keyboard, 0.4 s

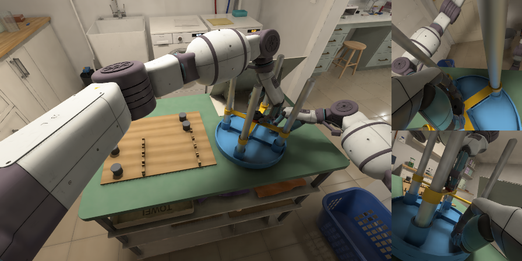R 358 579 565, -46 88 7, -76 -44 48, 0, tips 20 56 151, 30 65 155, 6 61 152. L 242 457 538, -21 97 12, -78 -24 58, 37, tips 21 -30 153, 30 -87 154, 5 -86 154. Base. Head 6 46. Camera 618, 0 72 70, 100 0 0

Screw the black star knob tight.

L> f1 w1 k1 e16 thumb 0 13 3 index 0 -12 2 middle 0 -4 2
